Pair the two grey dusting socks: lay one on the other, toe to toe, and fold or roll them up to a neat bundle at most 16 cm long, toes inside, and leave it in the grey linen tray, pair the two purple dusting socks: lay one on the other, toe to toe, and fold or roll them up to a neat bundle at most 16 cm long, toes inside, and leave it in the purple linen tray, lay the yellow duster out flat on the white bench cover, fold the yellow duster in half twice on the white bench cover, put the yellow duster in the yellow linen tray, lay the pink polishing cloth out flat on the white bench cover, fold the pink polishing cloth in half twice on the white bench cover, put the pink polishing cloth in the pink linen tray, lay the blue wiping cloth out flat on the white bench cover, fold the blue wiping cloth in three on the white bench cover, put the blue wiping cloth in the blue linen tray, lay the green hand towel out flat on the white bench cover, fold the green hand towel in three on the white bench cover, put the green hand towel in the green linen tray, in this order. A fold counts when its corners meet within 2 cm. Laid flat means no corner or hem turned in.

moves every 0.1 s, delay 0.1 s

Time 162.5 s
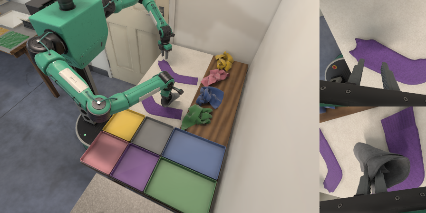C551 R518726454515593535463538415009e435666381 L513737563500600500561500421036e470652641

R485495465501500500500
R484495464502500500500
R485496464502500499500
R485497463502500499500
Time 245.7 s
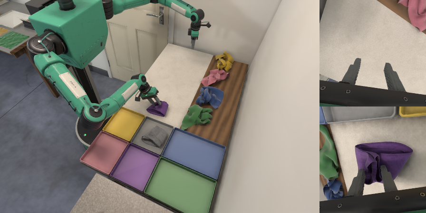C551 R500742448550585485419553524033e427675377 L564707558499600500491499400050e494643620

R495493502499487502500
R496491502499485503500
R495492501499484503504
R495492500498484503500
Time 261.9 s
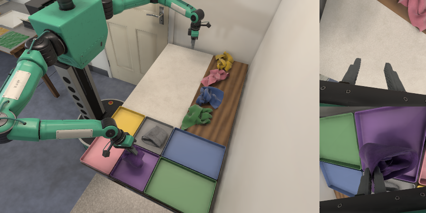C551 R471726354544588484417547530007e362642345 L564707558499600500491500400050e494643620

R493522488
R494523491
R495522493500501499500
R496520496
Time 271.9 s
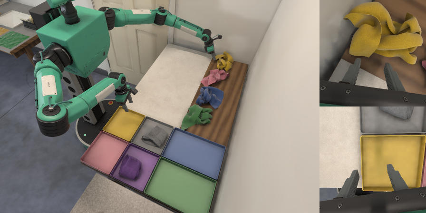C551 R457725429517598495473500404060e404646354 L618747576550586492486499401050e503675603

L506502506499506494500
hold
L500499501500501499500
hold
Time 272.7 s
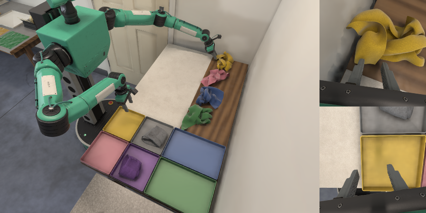C551 R457724429517598495473500404060e404646354 L622750579555582486477500403036e503679602

L504506500
L504507499
L502505500500500499494
L500503500
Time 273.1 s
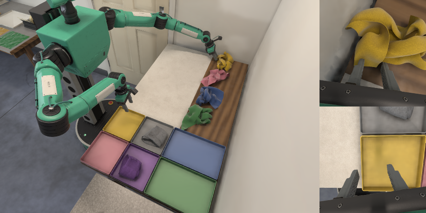C551 R457725429517598495473500404060e404646354 L624752579555582486477500403036e504681598

L499500502500500500492
L499499503
L499499503500500500494
L499499503
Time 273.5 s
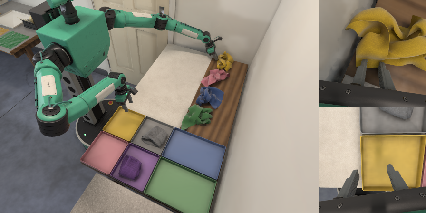C551 R457725429517598495473500404060e404646354 L624753580556582486477500403018e504682597

L499499502500500500494
L499499502
L498499502500499500496
L499499503
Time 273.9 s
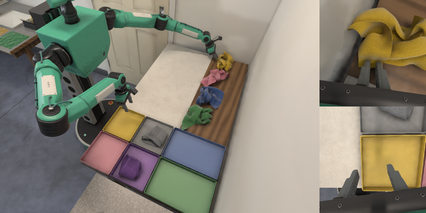C551 R457725429517598495473500404060e404646354 L625753581556582486477500403006e504682597

L499499502500500500494
L499499502
hold
L499499501
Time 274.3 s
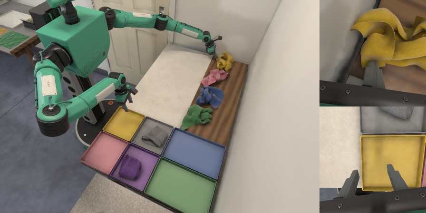C551 R457725429517598495473500404060e404646354 L625753582556582486477499403000e504682596

hold
hold
L498499500
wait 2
L498497500501499500500
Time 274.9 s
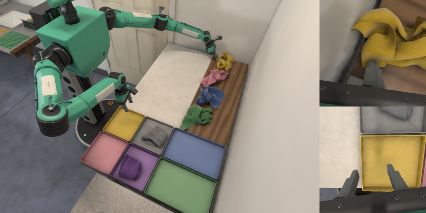C551 R457725429517598495473500404060e404646354 L625753582556582486477499403000e504682596

L498495500501498500514
L498492500500497501510
L498491500500497501508
L498489499500497500500
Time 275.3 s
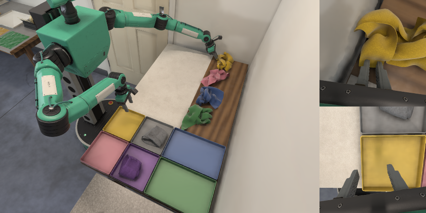C551 R457725429517598495473500404060e404646354 L625752582556582488479500402010e504681597

L499490498500496500510
L501493497500495501500
L503498494500496501500
L503503495500496501500
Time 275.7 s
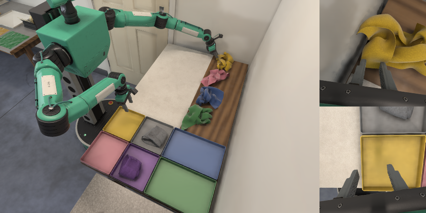C551 R457724429517598495473500404060e404646354 L625749582556583491485500401028e505679597

L502506498500496501500
L500506498500496501500
L499506499501496500505
L499505499501497500500
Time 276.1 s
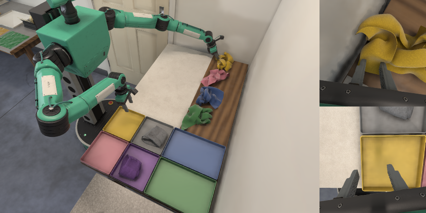C551 R457725429517598495473500404060e404646354 L627752581554584494491499400028e507680592

L499504500500498500497
L499502500
hold
hold
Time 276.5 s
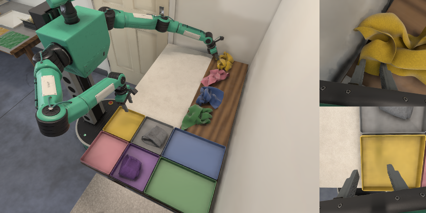C551 R457724429517598495473500404060e404646354 L627753581555584496494500400030e507681589

hold
hold
L498502499500500500495
hold
hold
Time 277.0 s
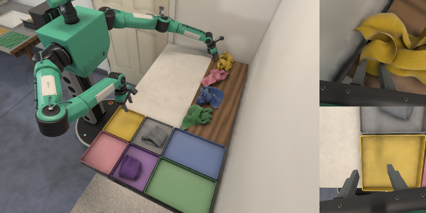C551 R457725429517598495473500404060e404646354 L627753581555584497494500400025e508681589

L498502499
L498502499500500501494
hold
L498502498500500500495
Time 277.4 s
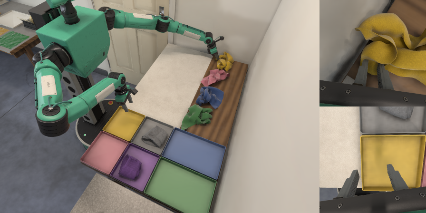C551 R457725429517598495473500404060e404646354 L627753581554584497495500400020e508681589

hold
L498501499499501500494
hold
L498502500
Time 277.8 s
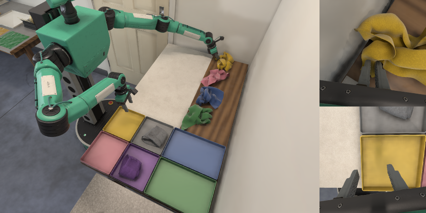C551 R457725429517598495473500404060e404646354 L627753581555584496494500400011e508681589

L498502500500500501497
L498501500500500501497
hold
L497501500500500500500
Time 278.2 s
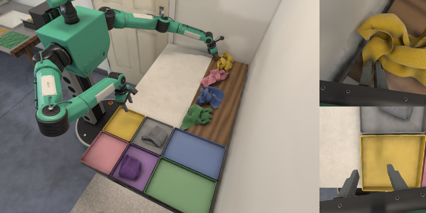C551 R457725429517598495473500404060e404646354 L627753581554584496494499400006e508681588

hold
hold
hold
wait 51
L496498500e501497499
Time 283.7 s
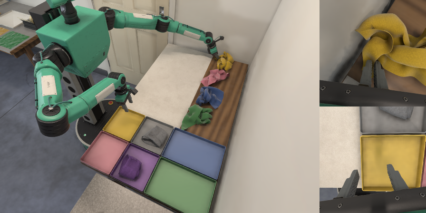C551 R457725429517598495473500404060e404646354 L627753581555584496494499400006e507681589

L495494500500501500500e499494506
L494489500500502499495e497493512
L493484500
L491481500500502499500
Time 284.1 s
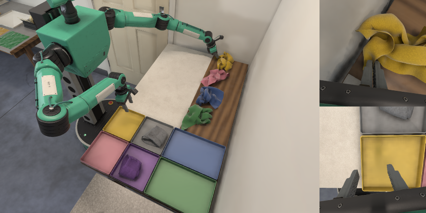C551 R457724429517598495473500404060e404645354 L626750581555583496493500400002e506678595

L490479499499502499500
L490477498499502498500
L489474497499502498500
L487472497500503498500
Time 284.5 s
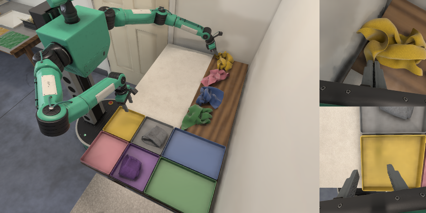C551 R457725429517598495473500404060e404646354 L623742581557582494490499400002e503674603

L485471496499504498500
L484470495499504498500
L483469494499503498500e490485519
L481467493499504498500
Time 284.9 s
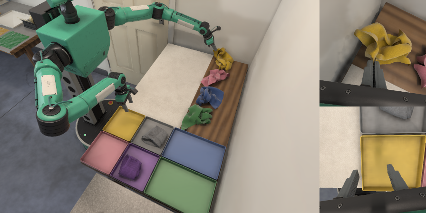C551 R457725429517598495473500404060e404646354 L617731579559580490486499401002e498669613

L480466492499504498500
L479464490499504498500
L478463488499504497500
L476462488499505497500
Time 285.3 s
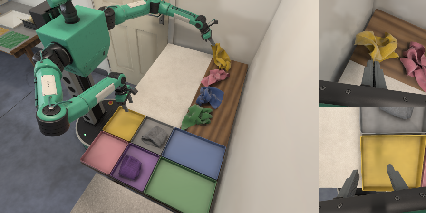C551 R457725429517598495473500404060e404646354 L609717576561578486480498402002e492663622

L475461487499505497500
L474461486499505497500
L473463485498505497500
L471463484498505497500
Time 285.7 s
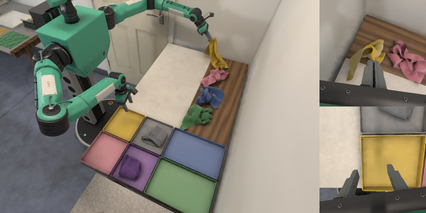C551 R457725429517598495473500404060e404646354 L597699570564574480473497404002e484658631

L470463483499505497500
L470462480499505497500
L471462479499505497500
L471464479499505497500
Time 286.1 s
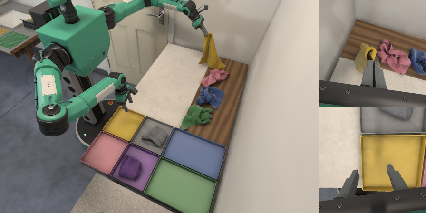C551 R457725429517598495473500404060e404646354 L585684562565571474466497406002e479656636

L470465479499505497500
L469467478499505497500
L469469477499505497500
Re500499500 L471470475499505497500e500493500
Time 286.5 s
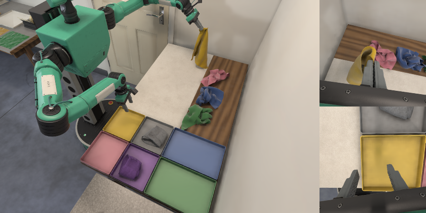C551 R457725429517598495473500404060e404646354 L573671553567568469460498409002e476654638

L472470473498505497500
L473471473499505497500
L473474474499504498500
L474476474499504498500
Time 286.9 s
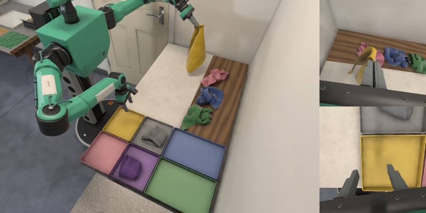C551 R457725429517598495473500404060e404645354 L563660544567565464454498411002e476652637

L474477474499504497500
L475481474499504497500
L477484475499504498500
L478486477499504498500
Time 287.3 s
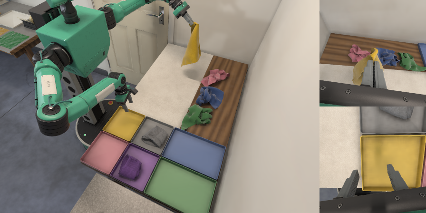C551 R457725429517598495473500404060e404645354 L552651532567562459449499414002e481650634

L479487477499504498500
L480489479499503498500
L482490480499503498500
L484492481e509493491
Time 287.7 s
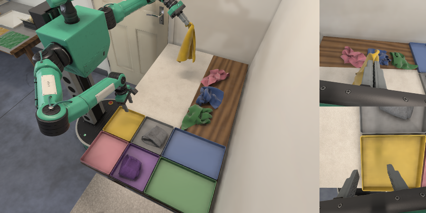C551 R457725429517598495473500404060e404645354 L545647523567559455445499416002e484649631

L486493483500502499500
L488494485500502498500
L489495487499502498500
L490496489499502499500
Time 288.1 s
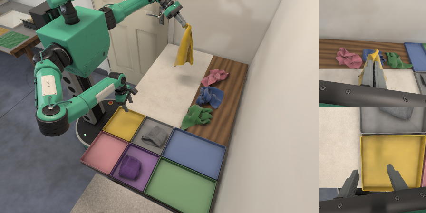C551 R457724429517598495473500404060e404645354 L540645517567558454443500418002e487647628

L492496492
L495497495
hold
hold
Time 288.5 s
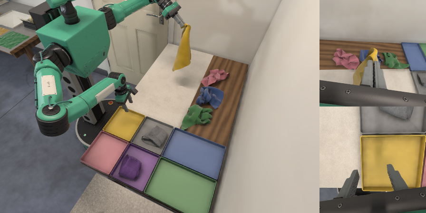C551 R457725429517598495473500404060e404645354 L538644514567557452442499418002e489646626

hold
hold
hold
hold
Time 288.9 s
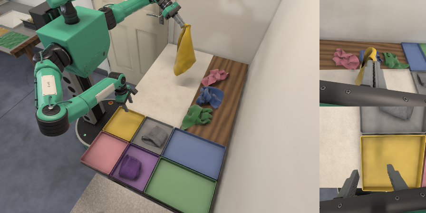C551 R457725429517598495473500404060e404645354 L538644514567557452442499418002e489646626

R503498505501498498504
R507496510501495496500
R511495515501493494500
R513495518501493492500
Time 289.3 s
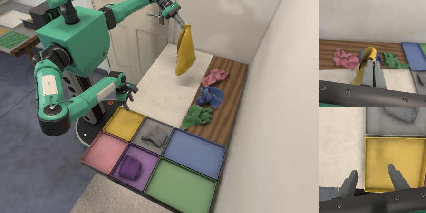C551 R459724432521598497478502402064e405646354 L538644514567557452442499418002e489646626

R516494520502492491500
R518493522502490490500
R520492525502489489500
R521492527502488488500
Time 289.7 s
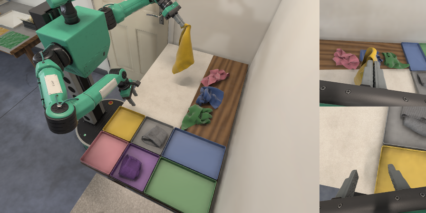C551 R468721442535594503493506400064e412647358 L538644514567557452442499418002e489646626

R522491529502488487500
R522491530502487487505e518502511
R523490531502487487500
R523490532502487487500
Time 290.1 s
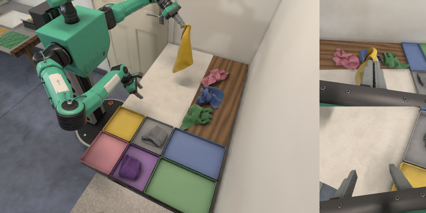C551 R477718453548587512511508401069e418648361 L538644514567557452442499418002e489646626

R521490532502487486500
R521489531502487486500
R521490529503488487500
R520490528503488488500
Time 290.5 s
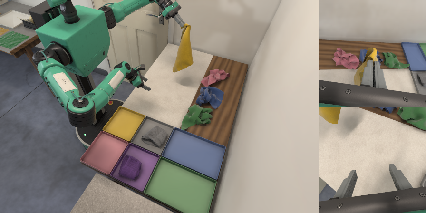C551 R486714466560576525530507405069e425651366 L538644514567557452442499418002e488645626

R518490527502489489500
R516490525502490489500
R514491522502491490500
R513493519501491491504
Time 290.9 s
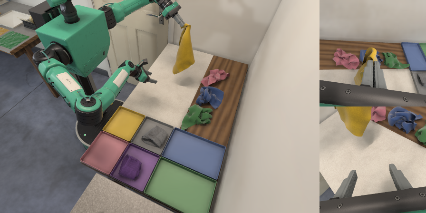C551 R494710478567565537545504411069e430655370 L538644514567557452442499418002e488645626

R511494516501493493500
R509495513501494494500
R505496507501497496497
R501498502
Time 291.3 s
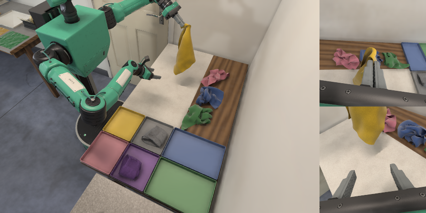C551 R499708484568558544554500416072e433657373 L538644514567557452442499418002e488645626

hold
hold
hold
hold
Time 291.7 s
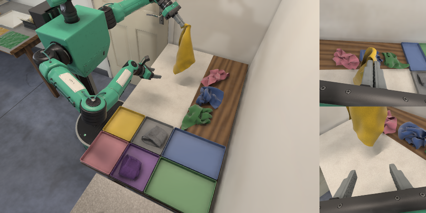C551 R499708484569558544554500416070e433658374 L538644514567557452442499418002e488645626

hold
hold
hold
hold
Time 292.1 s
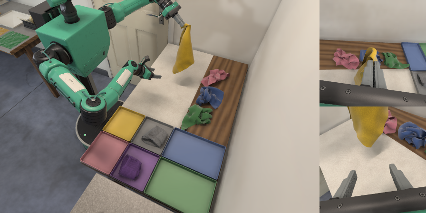C551 R499708484569558544554500416070e433658374 L538644514567557452442499418002e488645626

hold
hold
hold
hold
R498499495500499500500 L498500497502503500500
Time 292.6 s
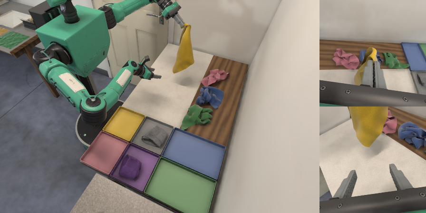C551 R499708484569558544554500416070e433658373 L538644514567557452442499418002e488645626

R498500490 L498501495503506500500
R498500486500498500500e491490491 L497502493503508501500
R497500484500498501500e489490489 L497502493504508501500
R497500483500497501500e487491488 L497502494504508502500e503499497
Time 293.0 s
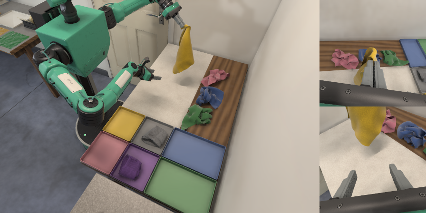C551 R499709480568558546556500417070e429655370 L538645512562560449436502424002e489646625

R497501481500497500500e485492488 L496502494504509502500e504501495
R497502479500497500500 L496502494505510502500
R496502476499497500500 L497503494505510501500
R497501475499496500500 L497503493505511501500
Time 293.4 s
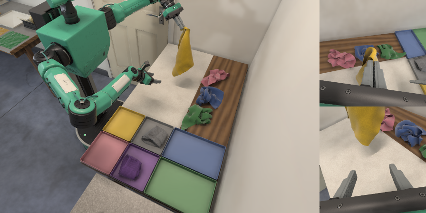C551 R498709473565558548559500419070e424653366 L537647510554564446427504432002e490646624

R496501474500496501500 L497504493505511502500
R497501472500496501500 L497503493506512502500
R497502472499496501500 L496503493506512502500
R497502471499496500500 L496504492506513502500
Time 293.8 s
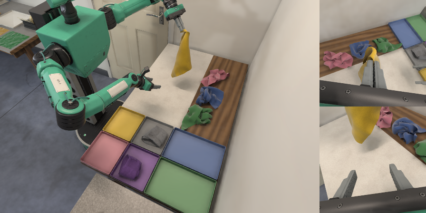C551 R497710463562559551563500423070e416646360 L537648508544570443417507445002e492646622

R497501472499496500500 L496504492506513502500
R497502472500496501500 L496504492507513502500
R497502473500496501500 L496504493507513502500
R497502473499496501500 L496504493507514502500
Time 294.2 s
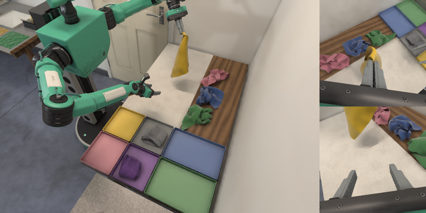C551 R497711451559560554568500427070e410635359 L536650505531576443408509462002e495646618

R497502473499496500500 L496504493507515503500
R497501474499496500500 L496505492507515503500e511495483
R495502476499496501500 L496505491507515503500
R497501478499497501500e500484507 L495504492508515502500
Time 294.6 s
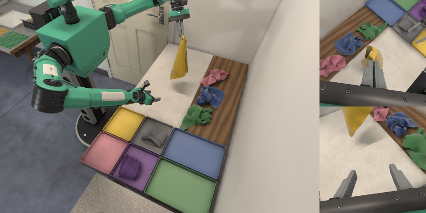C551 R496712440555561557572500431070e409620363 L535653502516583446402508483002e500645612

R497503480500497501500e495500498 L494505493508515502500
R498502481e493505494 L494504492508516502500
R498500483499498500500e493504495 L495504492508516503500
R498499486499498500500e494505495 L495504493508516503500
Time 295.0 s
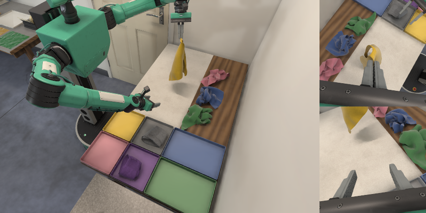C551 R495713431552561559575501434070e407617363 L533655498502589454400505506002e504643604

R498499489500498500500e495505496 L495503495507514502500
R498499494500499500500e499503497 L496501497504509501500
Re501502499
hold
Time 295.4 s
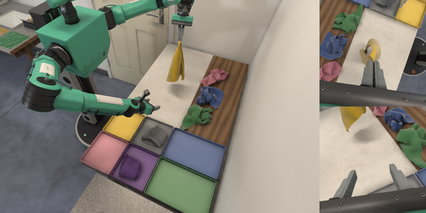C551 R495713426550562560577500436070e404618361 L532657496490593464403500526002e507642597

L499500501500500500500
hold
hold
hold
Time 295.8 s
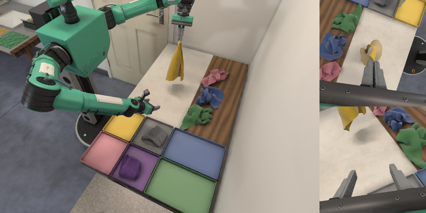C551 R495713426550562560576500436070e404618361 L532657496490593464403500526002e507642597

L499499500
hold
hold
hold
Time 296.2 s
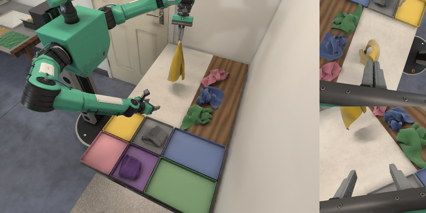C551 R495713426551562560576500436070e404618361 L532657496490593464403500526002e507642596

L498501497501508498500
L497503494503515496500
L496503492504518496500
L496503492504518496500
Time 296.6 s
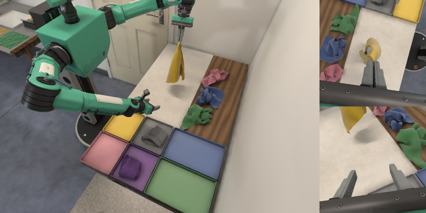C551 R495713426551562560576500436070e404618361 L531658495489593466407502536002e508642594

L496503493503519495500
L495502494503519495500
L496502494503518495500e504496485
L496503493503518495500
